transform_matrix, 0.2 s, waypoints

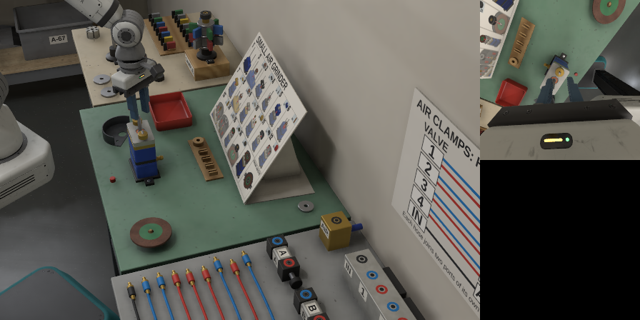R 319 -286 215, 1 -4 -100, -99 -10 -1, 29. Base. Camera -528 -1378 1128, 59 52 -62, 67 -74 1
matrix: 0.101 -0.995 0.011 0.319 -0.994 -0.101 -0.041 -0.286 0.042 -0.007 -0.999 0.215; gripper: 0.029
base: 0.000 0.000 0.000

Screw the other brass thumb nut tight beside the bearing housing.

matrix: 0.297 -0.955 0.009 0.320 -0.955 -0.298 -0.008 -0.286 0.010 -0.006 -1.000 0.194
